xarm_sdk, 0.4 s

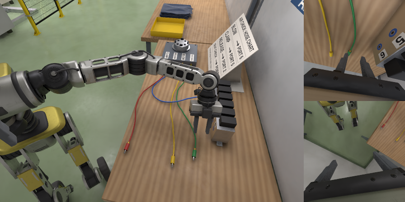R 335 65 391, 0 0 -100, 0 100 0, 110. L 407 623 86, 34 -25 -91, 61 79 1, 37. Base. Camera 605 272 665, -57 34 -75, 53 85 -1
right.set_servo_cartesian([335.2, 64.8, 391.4, -180.0, 0.0, -180.0])
right.set_gripper_position(850)
left.set_servo_cartesian([406.9, 623.4, 85.8, 179.7, 25.1, 142.3])
left.set_gripper_position(288)
base.move(0.0, 0.0, 0.0)

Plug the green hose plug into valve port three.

left.set_servo_cartesian([433.1, 591.5, 65.8, 179.7, 25.1, 129.3])
left.set_gripper_position(264)
base.move(-0.1, -0.1, 0.0)
